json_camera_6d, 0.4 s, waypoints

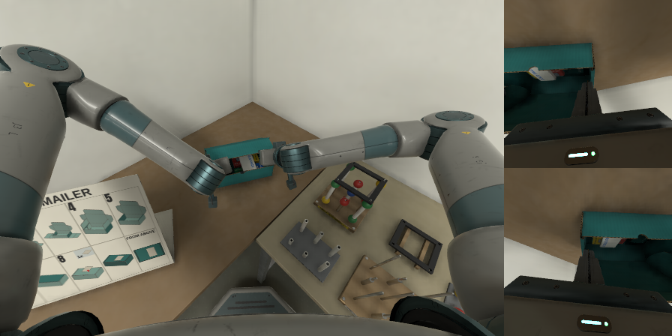R 62 -56 716, -19 -12 97, -98 10 -18, 2. L -154 -10 678, -18 -12 98, -94 29 -14, 2. Base. Head -2 50. Camera 623, 0 -64 -77
{"right": {"position": [0.062, -0.056, 0.716], "rotation": [0.079, 0.987, 0.140, -0.978, 0.104, -0.179], "gripper": 0.002}, "left": {"position": [-0.154, -0.010, 0.678], "rotation": [0.271, 0.948, 0.165, -0.945, 0.295, -0.142], "gripper": 0.002}, "base": [0.000, 0.000, 0.000], "head": [-0.036, 0.872]}

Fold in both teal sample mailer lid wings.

{"right": {"position": [0.062, -0.049, 0.720], "rotation": [0.068, 0.981, 0.181, -0.977, 0.102, -0.185], "gripper": 0.003}, "left": {"position": [-0.154, -0.002, 0.685], "rotation": [0.265, 0.942, 0.208, -0.943, 0.298, -0.147], "gripper": 0.000}, "base": [0.000, 0.000, -0.001], "head": [-0.035, 0.871]}
